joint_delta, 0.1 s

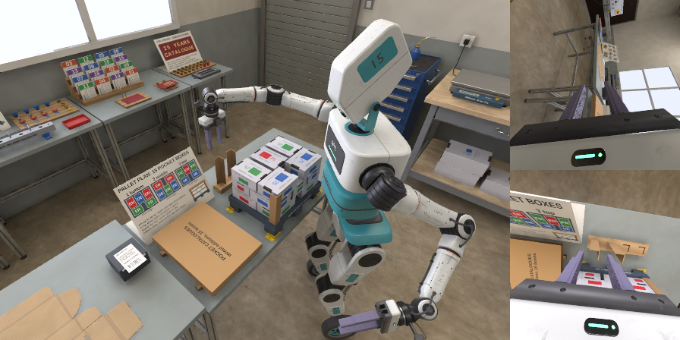R joints 98 33 -94 45 -86 95 57, 614 -354 293, 0 0 -100, -71 -70 0, 56. L joints -65 3 46 109 -29 44 -27, 199 490 155, 98 6 -18, 18 1 98, 46. Torso joints 384. Base. Camera 506 863 1122, -6 -77 -64, -100 8 0

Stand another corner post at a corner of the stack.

R483501499502497482500500 L500500500501500499500500 B500500500
